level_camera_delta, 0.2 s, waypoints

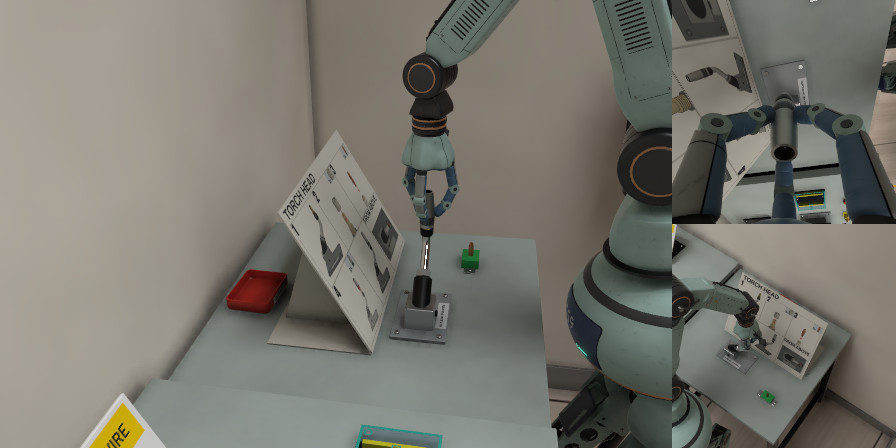R 147 525 1106, 0 100 0, 59 0 -81, 20, tips 0 -18 146, 16 10 146, -15 9 146. Base. Camera 722, -2 44 90, 100 4 0

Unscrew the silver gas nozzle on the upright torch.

R500500500501520500507t500496500i503502500m497502500 B500499500
